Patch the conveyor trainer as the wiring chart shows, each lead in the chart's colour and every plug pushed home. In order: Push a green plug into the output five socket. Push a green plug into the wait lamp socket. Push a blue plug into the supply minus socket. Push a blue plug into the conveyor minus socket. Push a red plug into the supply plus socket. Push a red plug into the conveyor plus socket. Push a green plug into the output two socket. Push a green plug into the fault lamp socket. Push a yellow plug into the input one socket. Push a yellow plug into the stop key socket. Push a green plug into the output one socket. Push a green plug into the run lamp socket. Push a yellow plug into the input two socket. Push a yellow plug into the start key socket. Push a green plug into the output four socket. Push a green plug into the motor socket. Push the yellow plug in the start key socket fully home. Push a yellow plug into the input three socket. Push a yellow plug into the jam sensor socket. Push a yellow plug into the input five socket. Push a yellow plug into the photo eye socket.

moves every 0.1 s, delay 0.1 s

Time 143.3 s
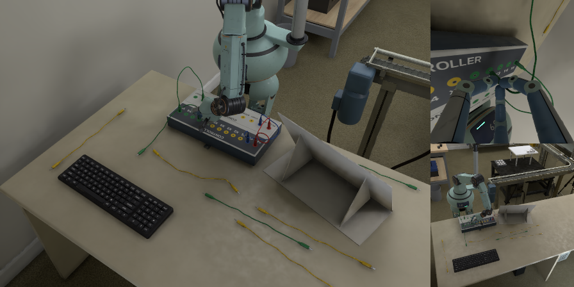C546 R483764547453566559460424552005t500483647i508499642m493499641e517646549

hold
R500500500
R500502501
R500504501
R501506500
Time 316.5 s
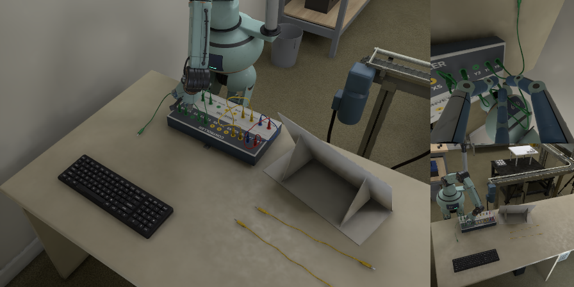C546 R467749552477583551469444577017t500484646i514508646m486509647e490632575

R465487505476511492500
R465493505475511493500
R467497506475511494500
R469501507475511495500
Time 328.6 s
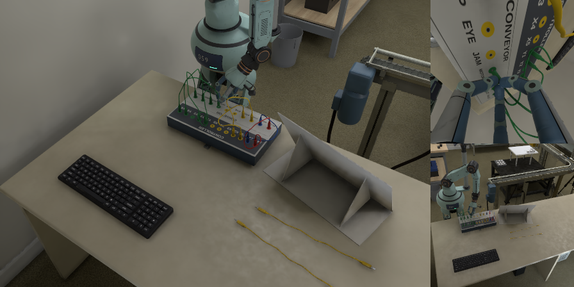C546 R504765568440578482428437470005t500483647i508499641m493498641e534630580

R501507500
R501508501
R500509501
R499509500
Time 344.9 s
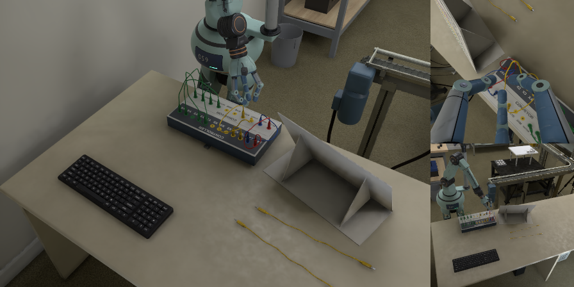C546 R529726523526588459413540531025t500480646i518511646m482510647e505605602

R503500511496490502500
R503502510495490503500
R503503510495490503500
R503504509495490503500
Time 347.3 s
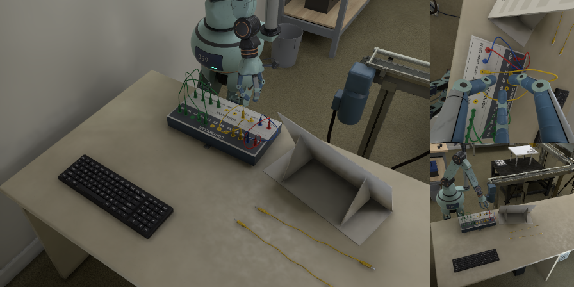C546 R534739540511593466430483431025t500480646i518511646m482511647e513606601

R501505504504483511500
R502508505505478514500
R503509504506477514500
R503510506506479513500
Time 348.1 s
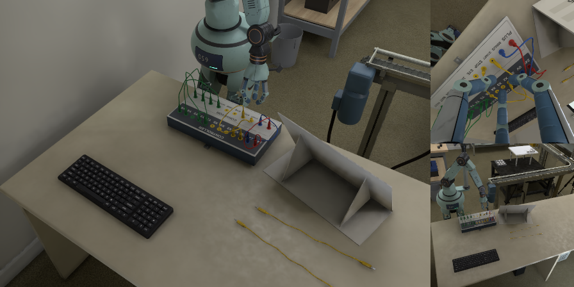C546 R536747545495598480476479405025t500480646i518511646m482510647e520611595

R501504503500500500500
hold
hold
R499504498501501501500t500504500i496498500m504498500
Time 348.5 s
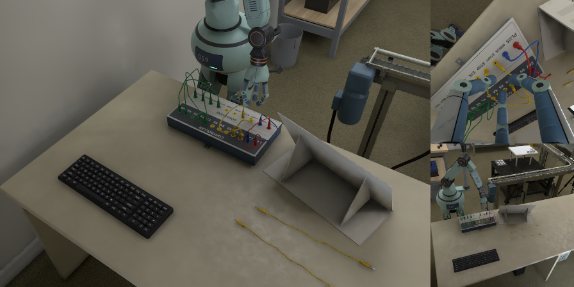C546 R536749546495598480476479405025t500480646i518511646m482510647e521611595

R499509495501502501500
R499515492502503502500
R498518491502503503500t500503499i496498499m505497498
R498520492502503502500t500508497i490494495m511493494
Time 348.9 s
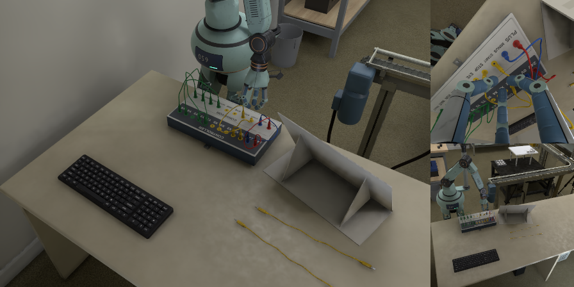C546 R535754543491598483473481405016t500484646i514509646m486508647e523616589

R498520494501503501500t500500501i500499500m500499500
R498520497501502501500t500498501m497502501
R499520499
R499517500
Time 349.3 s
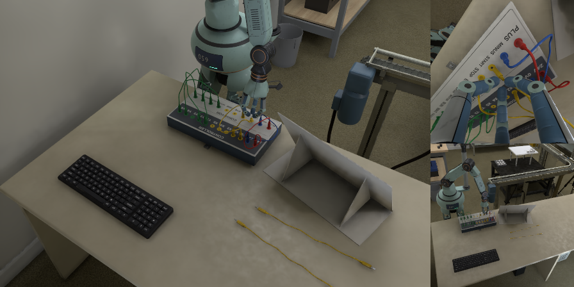C546 R534762542489598485471483406013t500485646i513507645m488507646e524622584

R499513500i501501501m499501501
R499507500
R500502500
hold
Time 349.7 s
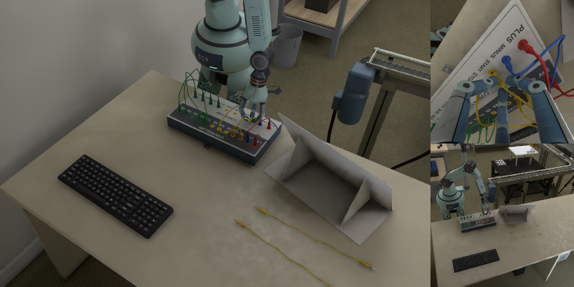C546 R534767542489598485471483406017t500484646i514508647m486508647e525626581

hold
Ri491495499m509495499
Ri482490489m517490489
Ri482490489m517490489
Ri483490488m517490487
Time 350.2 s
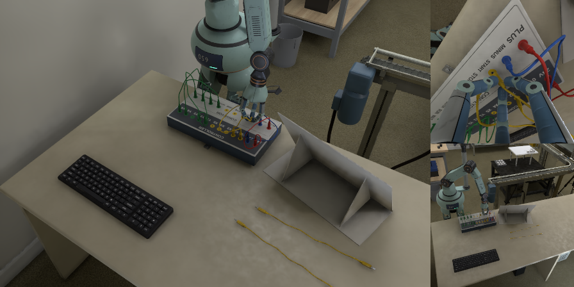C546 R534767542489598485471483406008t500483646i509505646m493505645e525626581

Ri483491488m516491487
Rm517491487
Rm516492488
Rt500503500
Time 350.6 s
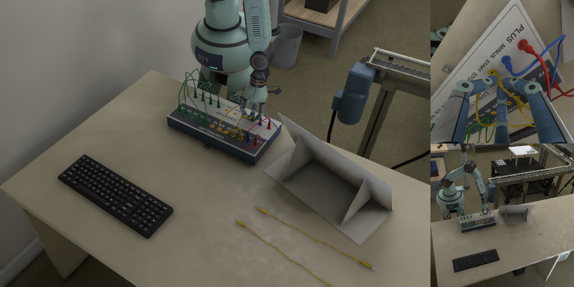C546 R534767542489598485471483406006t500482647i507503644m494502643e525626581

hold
hold
R500500500498500501500
R500500501495500501500
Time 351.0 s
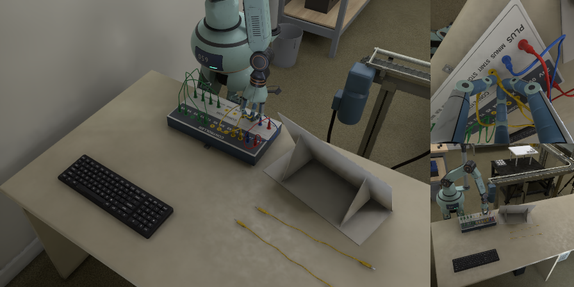C546 R534767542489598485471483406005t500481648i506504644m495501642e525626581

R500500503492500502500
R501499504491500502500
R502499504491500501500
R502499505490500501500
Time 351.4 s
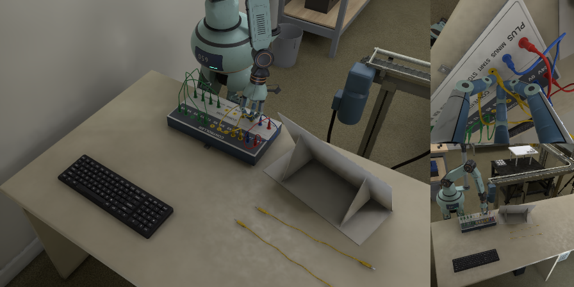C546 R534766543487596475471472408004t500480648i503506643m496500642e527625582

R502499506490500502500
R503499506490500502500
R503499505491499501500i489488490m513496491
R503499505492499501500t500503499
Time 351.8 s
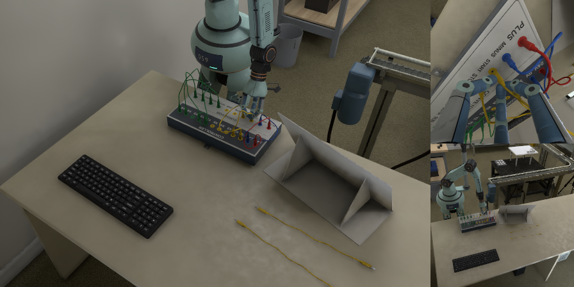C546 R534766544485592463471461413004t500481648i503507643m497499641e530625583

R503499505493500501500m512497492
R503500505494500501500m513495490
R502501501495500500500i489491491
R501500500
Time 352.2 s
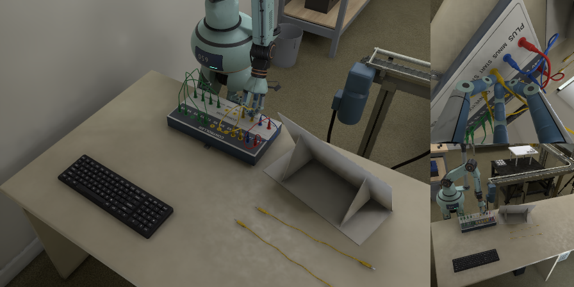C546 R534766546484588455472452417004t500480648i502504641m499495638e533626583

hold
Rt500504499
R500500500500500500500
hold
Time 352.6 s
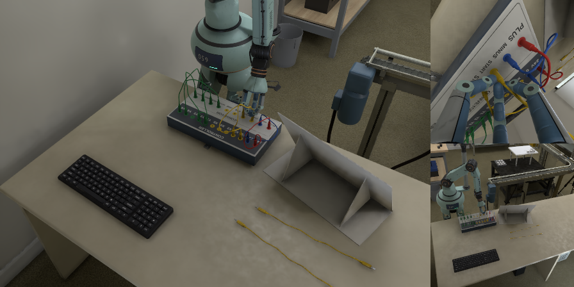C546 R534766546484587453472450418004t500480648i501504641m499494637e533626583

Rm511501494
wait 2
Rt500503498i498496497m503504500
Rt500504498i516505507m487515510
Rt500505498i519506507
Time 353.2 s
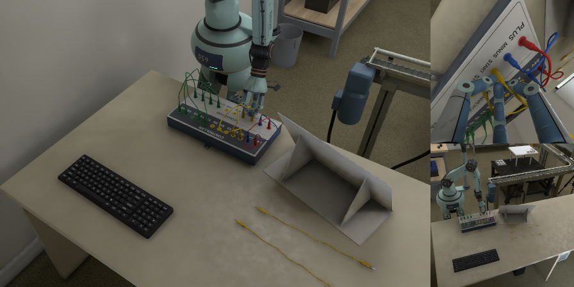C546 R534766546484587453472451418004t500481648i504505643m499495638e533626583

Rt500505498i519505506m486511509
Ri509503502m494505502
Ri498500500m498502501
R502499501497501501500i494499499
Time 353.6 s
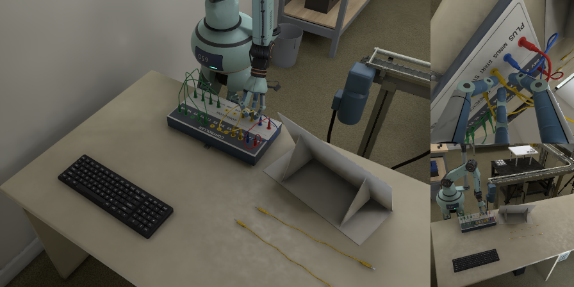C546 R534766546484587453472451418020t500484646i520510648m486507646e533626583

R503498503493502503500
R505497505490504504500i497499499
R506496506488505505500
R506497506487505505500
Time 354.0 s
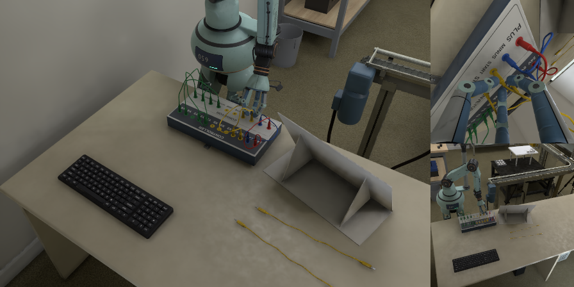C546 R536765547479581445471441425016t500486646i515509647m486508647e538628584

R504498505488504505500t500499501
R501502501492502504500t500498501
R499506497
R499505497
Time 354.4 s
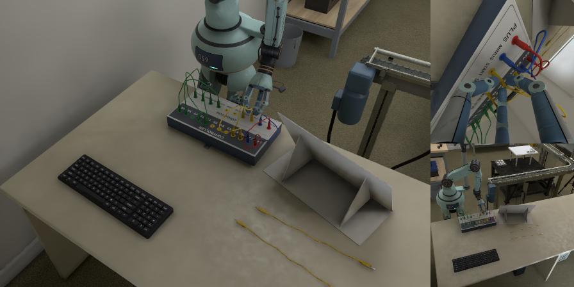C546 R537764548471571435472429435016t500485646i514508647m486508647e549634585

hold
hold
Ri491495498m509495498
Ri482490489m518490489
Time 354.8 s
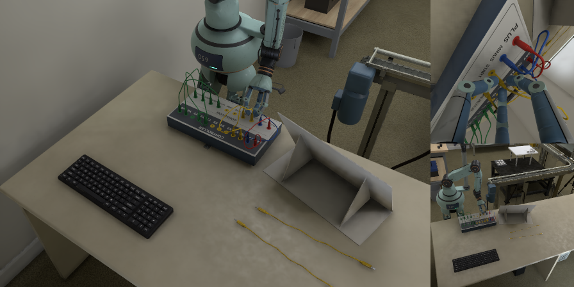C546 R537765547471570435472429435016t500484647i514508647m486508647e549635584

Ri483490489m518490489
Ri483490488m517490488
Ri482493488m518493488
Ri481494488m519494488
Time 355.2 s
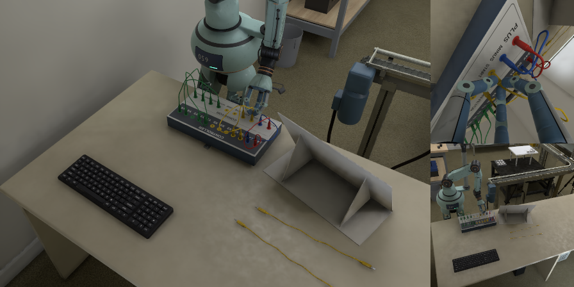C546 R537765547471571435472429435007t500482647i508502644m492502644e549635584

Ri482495488
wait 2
R499501498
R497501496
R497501496
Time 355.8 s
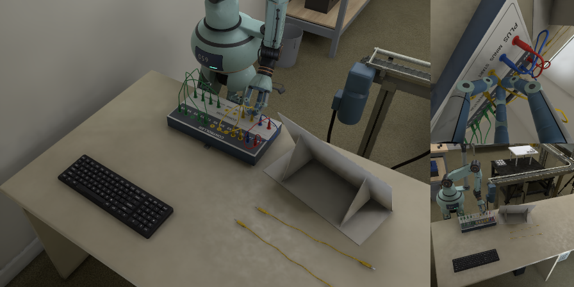C546 R537765547471571435472429435007t500482647i508502643m492502644e549635584

R497501496
hold
hold
hold
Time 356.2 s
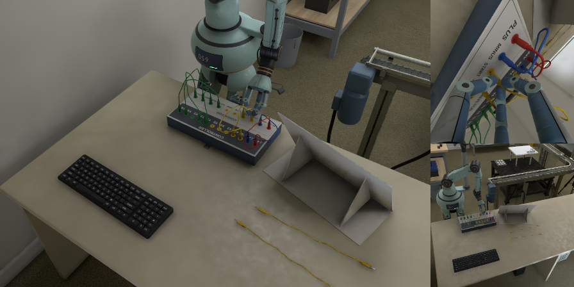C546 R536765547472571436472430435008t500482647i508502644m492502644e547635584

R498502497
R497504496
R497506496
R498508496
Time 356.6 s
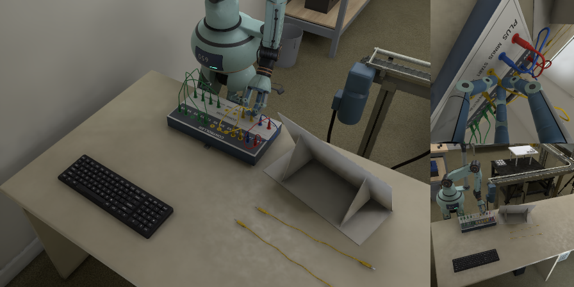C546 R535765547472571436472430435008t500482647i508503644m492503644e547635583

R498509497
R499510497
R499510498
R499510498
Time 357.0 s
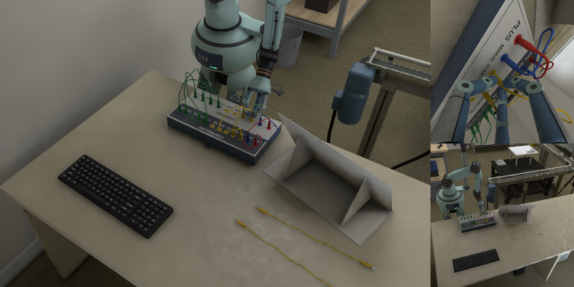C546 R536767547472571435472429435009t500482647i509505644m492505644e548637583

R499510498
R499507498
hold
hold
R497507497
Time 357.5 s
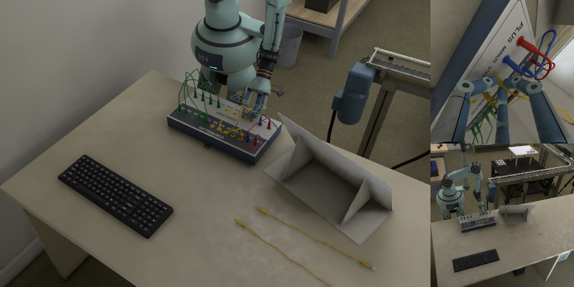C546 R536768547472570435472429435009t500482647i509506644m492505644e549638582

R496508496
R496509495500501500500
R497510495
R497510495
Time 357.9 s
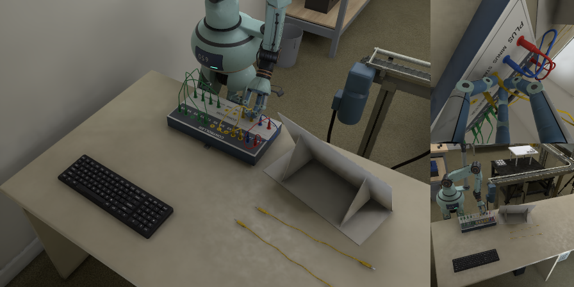C546 R536768547471571435471429436009t500483646i509506644m493506644e549638582

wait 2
R497507496
R497505496
R497503496
R498501497
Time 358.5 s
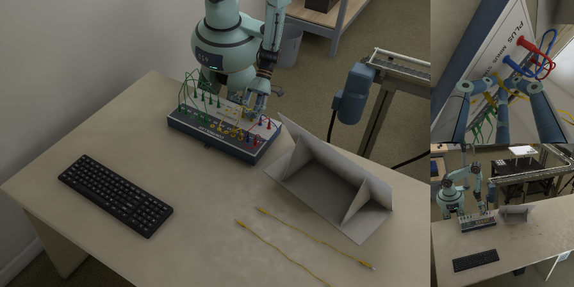C546 R535768547472571435471429435009t500482647i509506644m493506644e549638582

R498501498
R498500498
R498500498
R499500498
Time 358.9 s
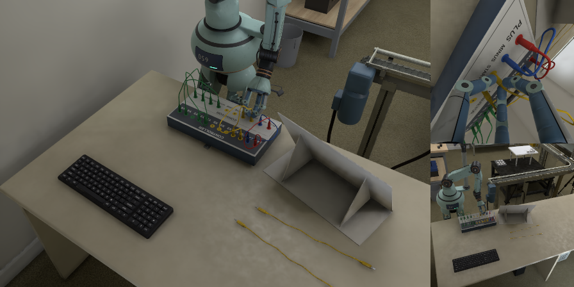C546 R535767547471571436471430435009t500479648i509503643m493503644e548637582

R499500499
hold
hold
R499499499
R499498499
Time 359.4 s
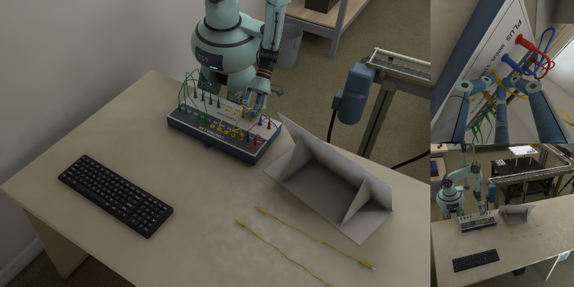C546 R535767547471571436471430435009t500479648i509503643m493502643e548637582

R499497500
R500497500
R500497500
hold
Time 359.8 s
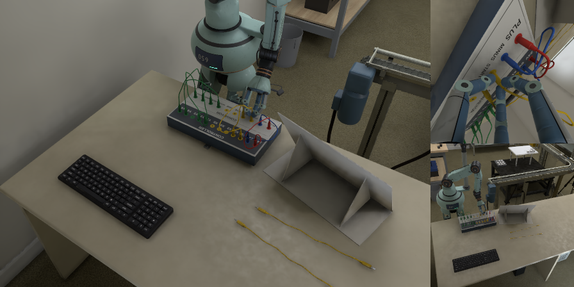C546 R535767547471571436471430435010t500478649i509501643m493501643e548636583

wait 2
R500497500
R500495499
R499494499
R499495500
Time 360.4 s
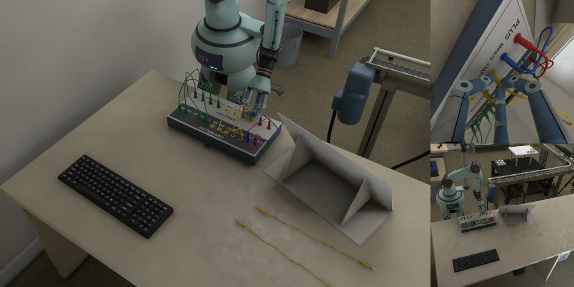C546 R535766547471571436471429435010t500476649i509501643m493500643e548636583

R500496500
hold
hold
hold
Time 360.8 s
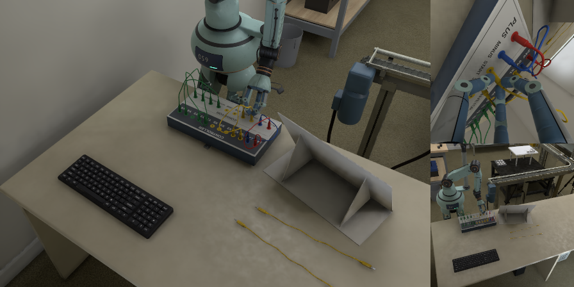C546 R535764547471571436471429435010t500476649i509501643m493500643e547634584

hold
R499498499
R499495499
R500493499
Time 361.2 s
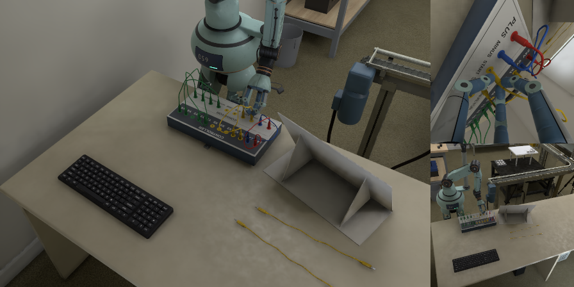C546 R535763547471571435471429435010t500477649i509502643m493500643e547633584

R500494499
R500493500
R500491501
R500492501
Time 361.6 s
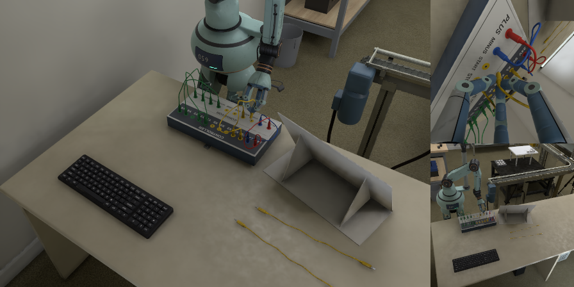C546 R535760546471570435471429436004t500479648i505501641m496498641e545630586

R500496500
hold
hold
hold
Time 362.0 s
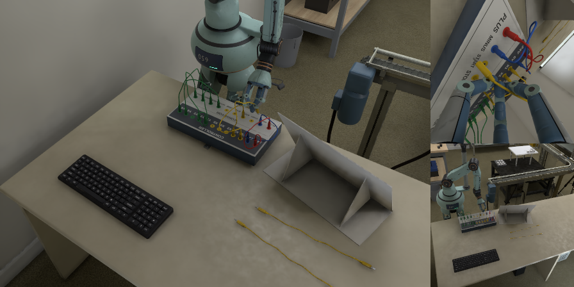C546 R535759546471570435471429436005t500483647i499505640m506492633e545629587

hold
hold
hold
hold
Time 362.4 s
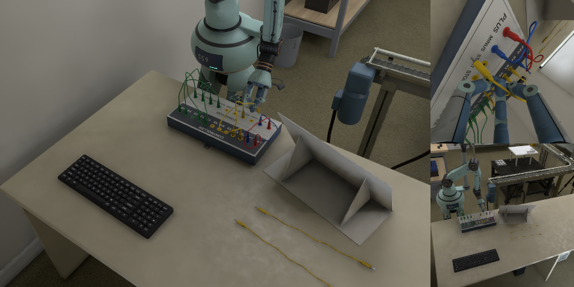C546 R535759546471570435471429436006t500484647i498504639m510491630e545629587

R500489500
R500477499500501499500
R500465499497504496500
R500459497494508492500
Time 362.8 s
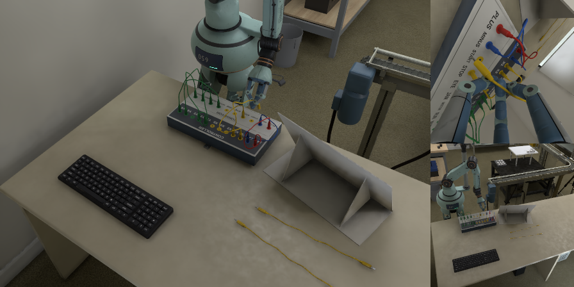C546 R535752546471570435470429436006t500484647i498504639m510491630e543624590

R500459494491512488500
R499463490489516485500
R499469486489519483500
R499473483489519483500
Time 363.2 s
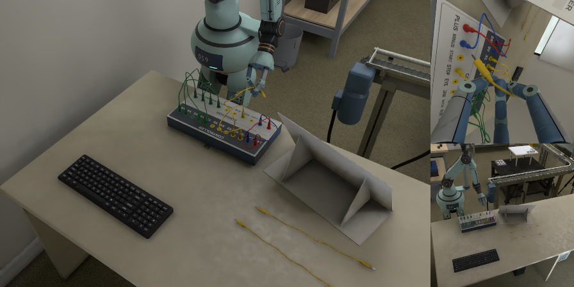C546 R535734542471567431441431458006t500484647i498504639m510491630e533610602

R498477482489519483500
R498480481490519483500
R497482480490520483500
R496484479490520483500
